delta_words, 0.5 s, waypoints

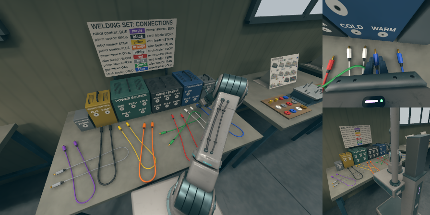R 309 635 719, -26 86 43, 86 0 51, 15. Base. Camera 681, 0 67 74, 100 0 0

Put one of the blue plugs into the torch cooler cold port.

R left 72 up 19 near 11 cw 11 close 15 B500500500
